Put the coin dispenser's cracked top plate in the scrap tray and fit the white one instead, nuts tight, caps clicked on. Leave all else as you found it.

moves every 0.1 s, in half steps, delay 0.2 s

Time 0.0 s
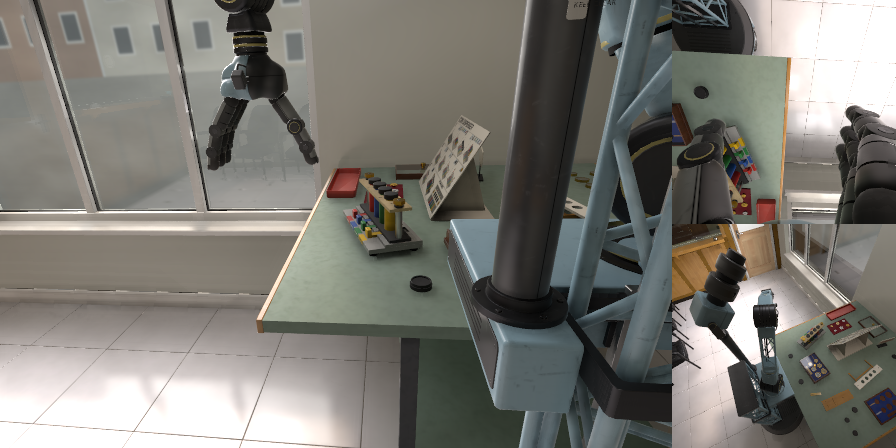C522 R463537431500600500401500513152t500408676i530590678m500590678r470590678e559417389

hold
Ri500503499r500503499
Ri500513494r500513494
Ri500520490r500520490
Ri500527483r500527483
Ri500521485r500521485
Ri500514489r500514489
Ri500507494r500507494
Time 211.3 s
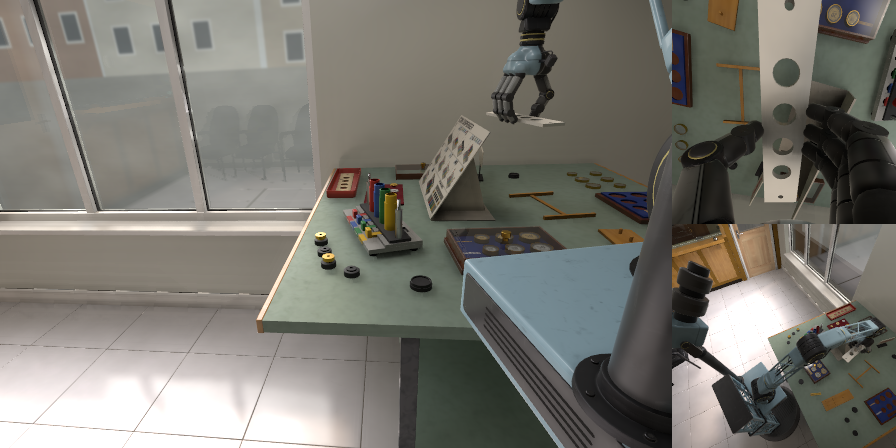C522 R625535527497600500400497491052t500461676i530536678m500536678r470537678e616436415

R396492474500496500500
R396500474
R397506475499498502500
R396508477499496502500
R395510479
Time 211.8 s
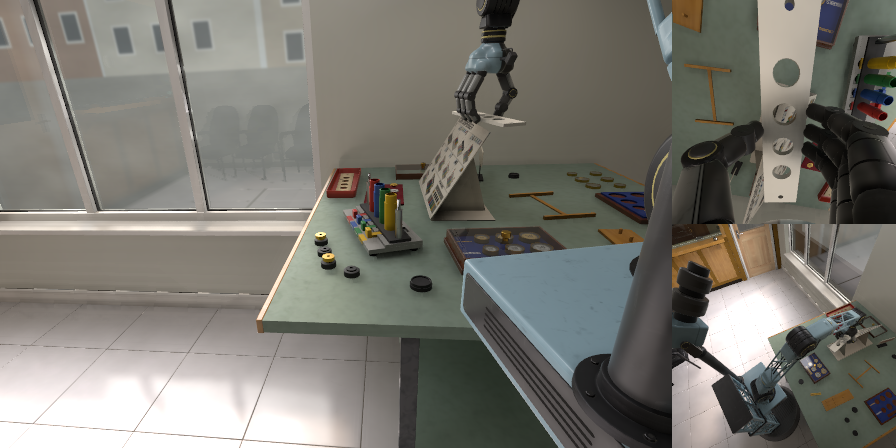C522 R596533519498600500401498489052t500461676i530536678m500536678r470537678e605430408

R393514478500496500500
R391518474
R393522475499498502500
R397528475499496502500
R402534476
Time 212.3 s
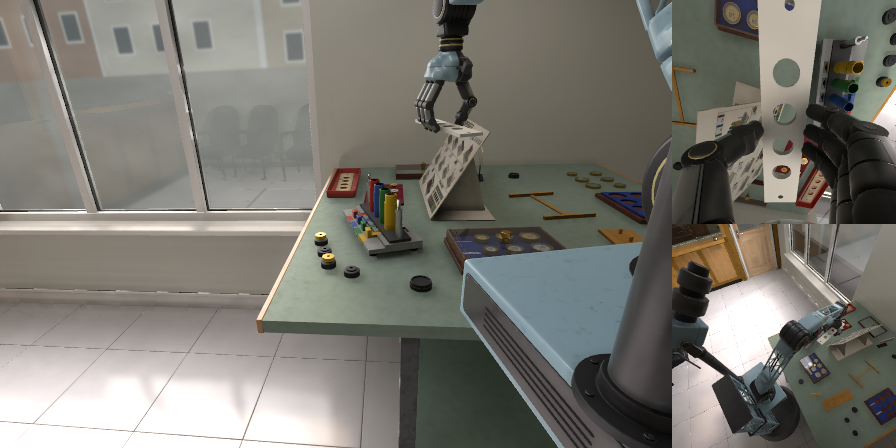C522 R567538512497600499401497486052t500461676i530536678m500536678r470537678e595429407

R402538476500496500500
R405544475
R410554478
R419564479500498500500
R431570482
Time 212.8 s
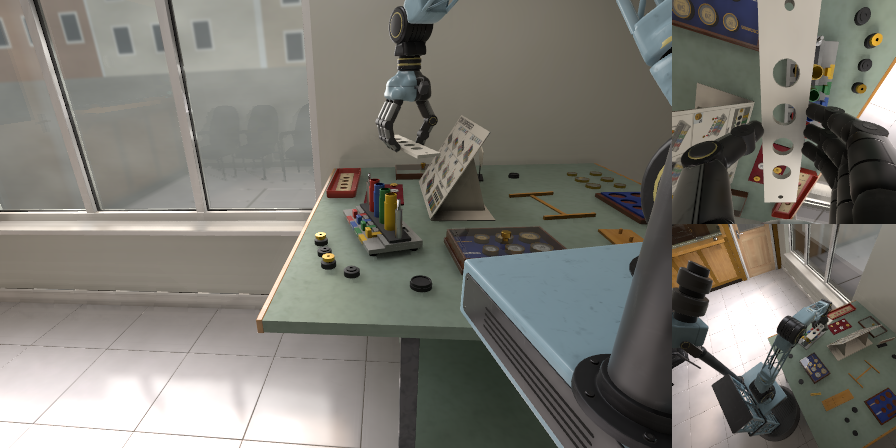C522 R541550506498600499401498483052t500461676i530536678m500536678r470537678e584432410

R453568489501498503500
R476560497
R492544497
R499528497
R502514497
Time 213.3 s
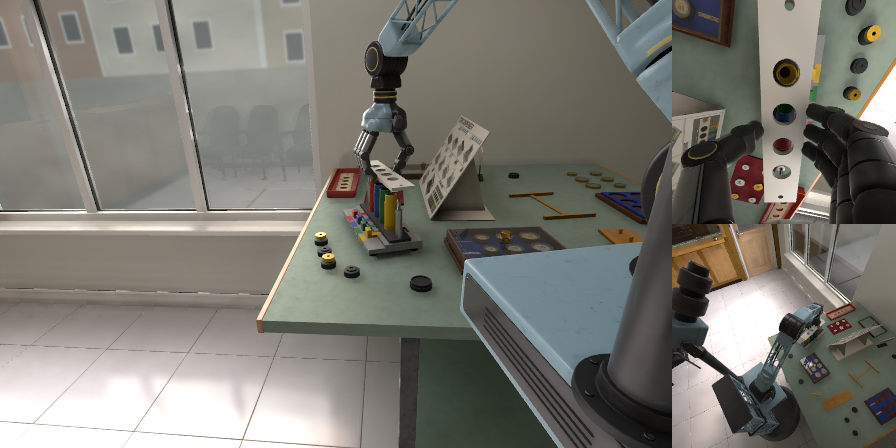C522 R529567503497600499402497482052t500461676i530536678m500536678r470537678e578438416

hold
R502498501
hold
hold
R496502502
R495506504500502500500
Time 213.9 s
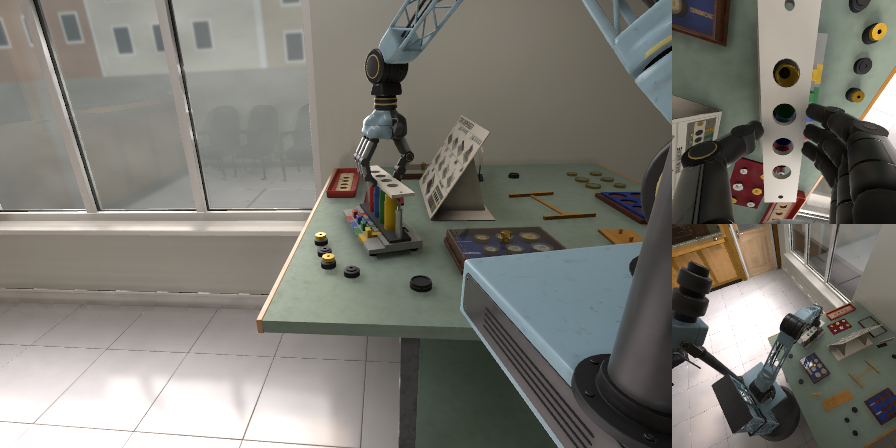C522 R529569503497600499402497482052t500461676i530536678m500536678r470537678e578439417

R495508504
R499508502
R500508500
R502508501
R503506499
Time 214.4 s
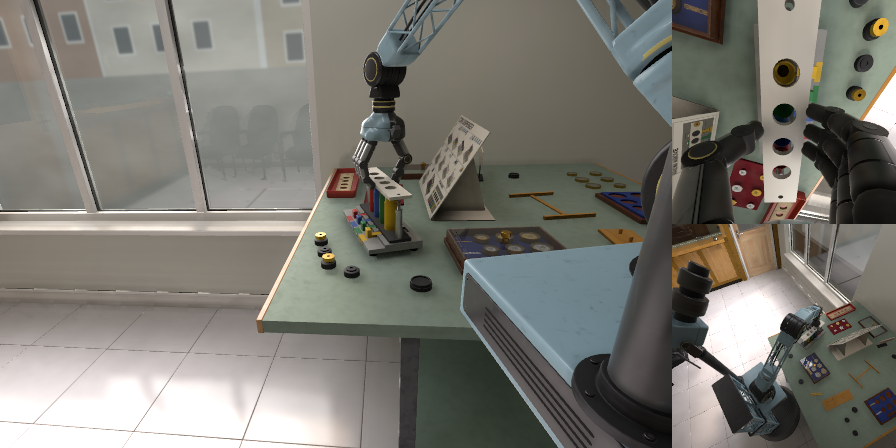C522 R528571504497600499402497483052t500461676i530536678m500536678r470537678e578440418

R501506498
R501506498
R502508501
R502508501
R501508498
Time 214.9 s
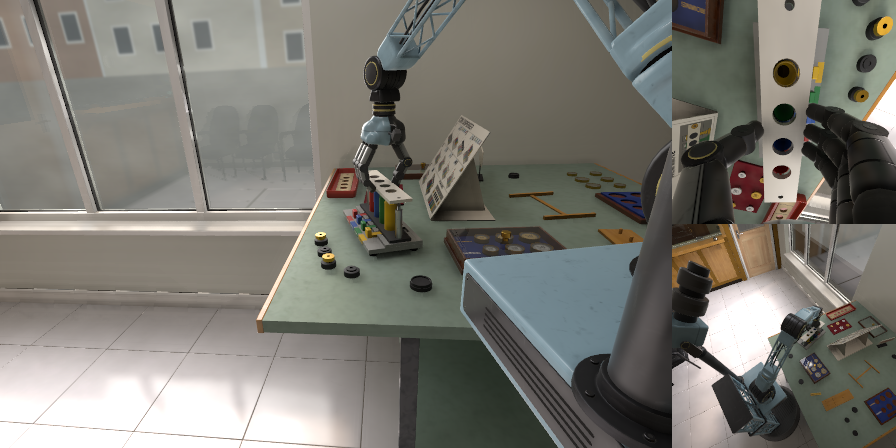C522 R529574504497600499402497483052t500461676i530536678m500536678r470537678e577441419

R501508498
R500510500e490504501
R500510500e490504501
R498508499
R500506500
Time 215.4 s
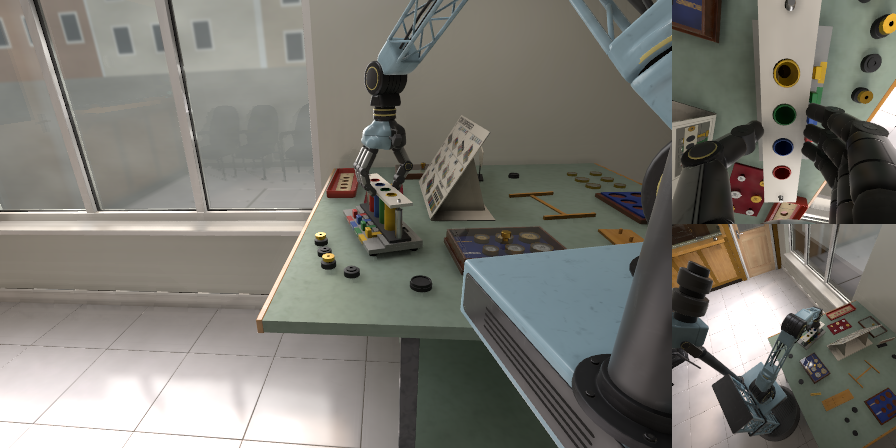C522 R529577504497600499402497483052t500461676i530536678m500536678r470537678e576442420

R500508500
R498508499
R498508499
R499506502
hold
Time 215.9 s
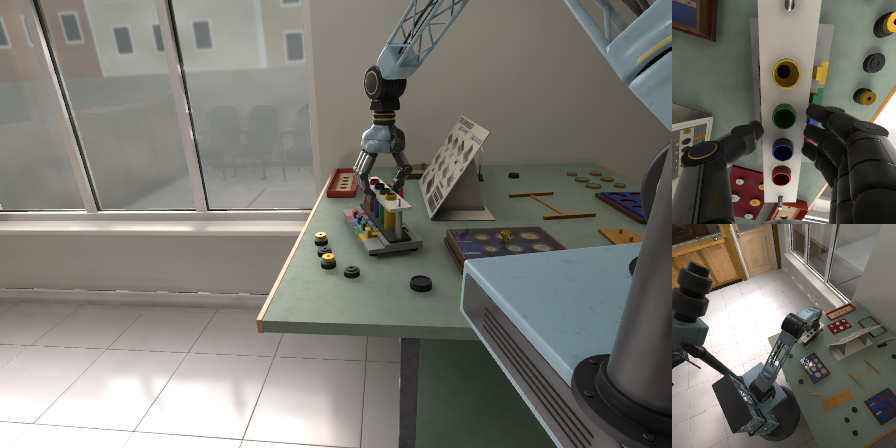C522 R529579504497600499402497483052t500461676i530536678m500536678r470537678e576443421

R500500500
hold
hold
hold
hold
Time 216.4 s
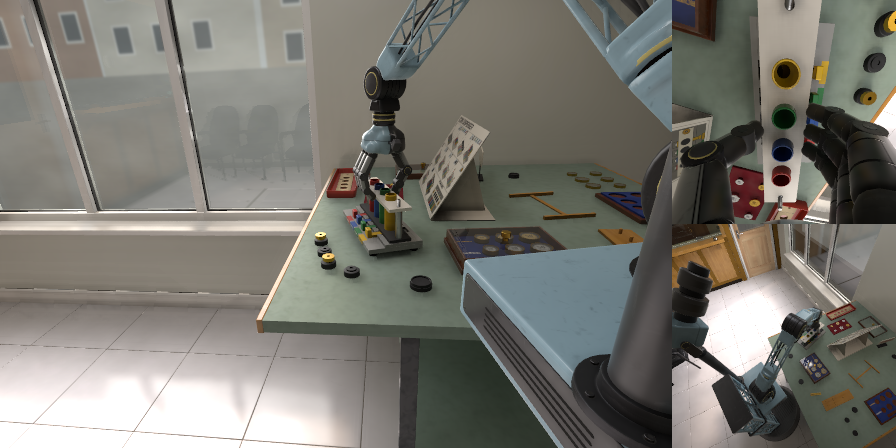C522 R529579504497600499402497483052t500461676i530536678m500536678r470537678e576443421

hold
R500500500500498500500t500513498i500493499m500493499r500493499
R500498500t500499500i500499500m500499500r500499500
Ri500501500m500501500r500501500
Rr500501500
Rt500501500i500501500m500501500r500501500
R503496499t500500499i500501500m500501500r500502500
R503484499t500496500i500505500m500505500r500505500
R503470499t500491500i500509500m500509500r500508500
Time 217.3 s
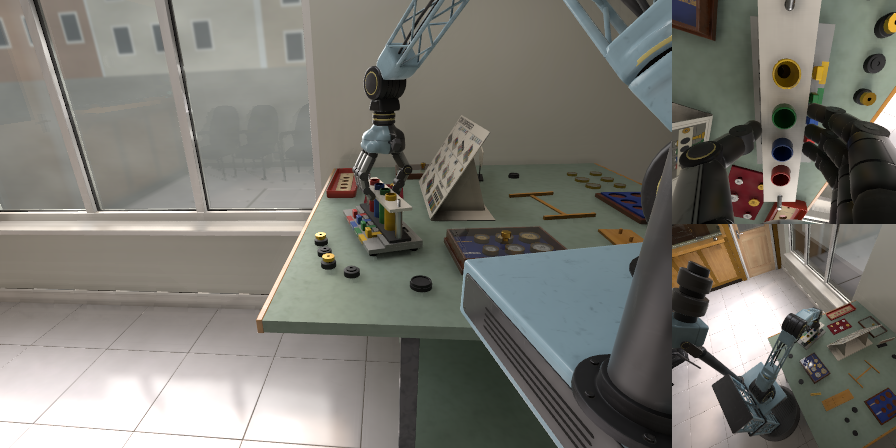C522 R529579504497600499402497482056t500458676i530538678m500538678r470538678e576443421

R500452500i500509500m500509500r500508500
R498444499t500495500
R500448500500502500500m500502500
R500462500i500501500
R500480500
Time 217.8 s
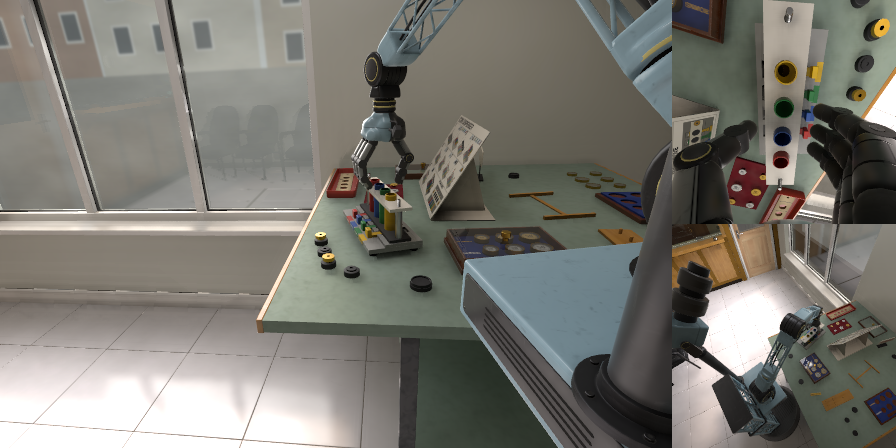C522 R529568504497600499402497482073t500451676i530547678m500547678r470547678e578438416

hold
hold
hold
Rt500497501i500504500m500502500r500504500
Rt500487503i500518501m500513502r500518501
Rt500476504i500549495m500528503r500550495
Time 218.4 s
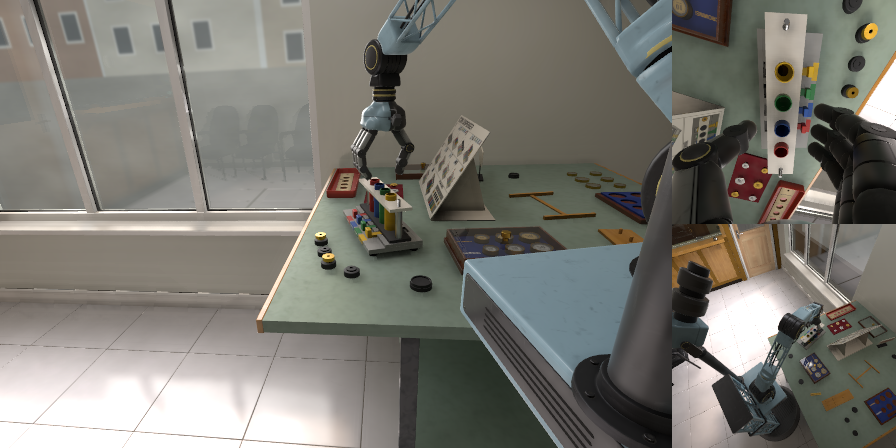C522 R529564504497600499402497483074t500450676i530548678m500548678r470548678e578437415

Rt500466501i500562485m500535500r500562485
Rt500470498i500549482m500529497r500549482
Rt500481497i500525487r500524487
Rt500489497i500511492r500511492
Rt500495498i500508494r500508494
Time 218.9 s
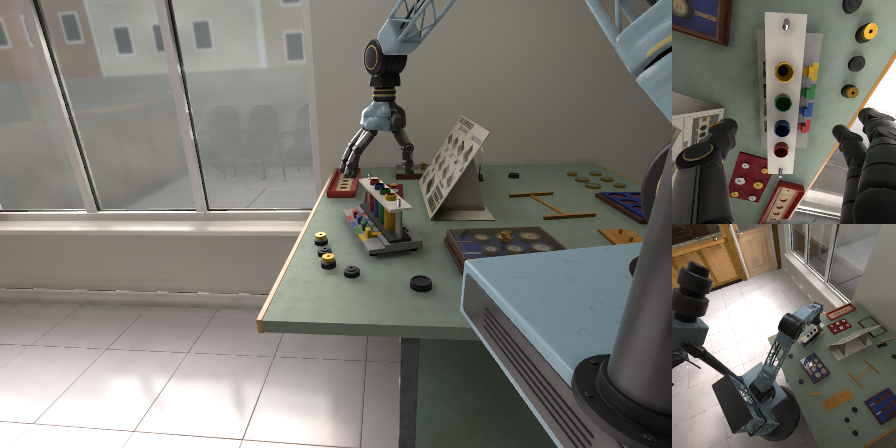C522 R529564504497600499402497483148t500415678i530613665m500586679r470613665e578437415

Ri500507495
R502490494t500502499m500497500r500505496
R502474485t500506500m500493500
R504466464t500509500m500491500r500501499
R505470439t500510500m500490500
